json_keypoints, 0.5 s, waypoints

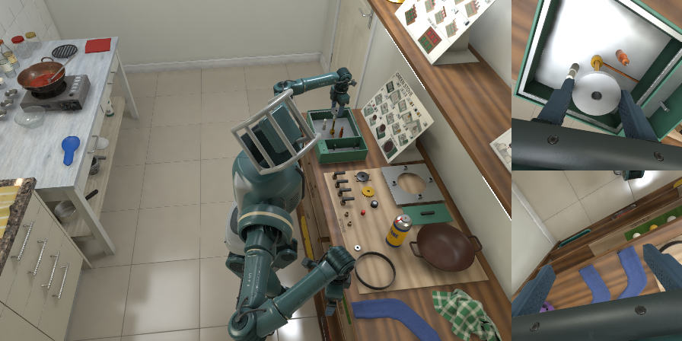R 271 -366 297, 0 0 -100, 0 100 0, 110. L 291 667 170, -1 0 -100, 50 -86 0, 55. Base. Camera 139 -852 1390, -12 65 -75, 99 16 -1
{"right": {"points": [270.9, -365.6, 416.8, 270.8, -430.6, 296.8, 270.8, -300.6, 296.8]}, "left": {"points": [292.5, 667.1, 290.0, 310.4, 634.5, 169.9, 272.5, 699.4, 170.1]}, "base": [0.0, 0.0, 0.000]}

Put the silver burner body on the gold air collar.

{"right": {"points": [270.8, -365.7, 416.9, 270.7, -430.7, 296.9, 270.8, -300.7, 296.9]}, "left": {"points": [289.7, 665.8, 276.4, 306.2, 637.6, 156.4, 273.2, 694.0, 156.4]}, "base": [-0.1, 0.2, 0.000]}
